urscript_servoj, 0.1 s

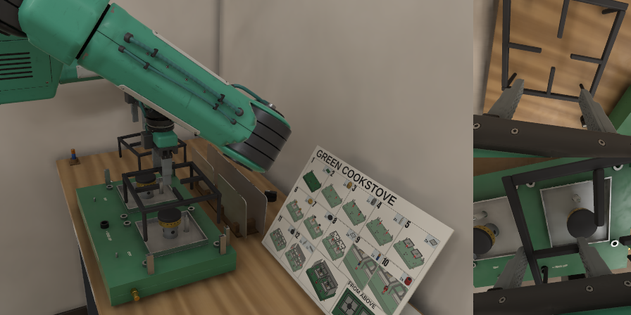R joints 54 14 -96 108 -127 88 -81, 358 43 208, -2 1 -100, -4 -100 -1, 67. L joints -1 42 2 91 42 -91 5, 460 537 159, 0 0 -100, 11 -99 0, 76. Torso joints 936. Base. Camera 32 -901 717, 45 79 -42, 87 -48 3
servoj([0.9364, 0.2486, -1.6696, 1.8936, -2.2222, 1.5292, -1.4108]) # right
rq_move(100) # right
servoj([-0.0133, 0.7278, 0.0348, 1.5849, 0.7299, -1.5890, 0.0942]) # left
rq_move(80) # left
set_torso([0.936])
set_base([0.000, 0.000, 0.0000])

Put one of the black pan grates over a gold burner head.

servoj([0.9110, 0.2334, -1.7013, 1.8383, -2.2542, 1.4961, -1.4202]) # right
rq_move(123) # right
servoj([-0.0144, 0.7276, 0.0349, 1.5871, 0.7294, -1.5894, 0.0956]) # left
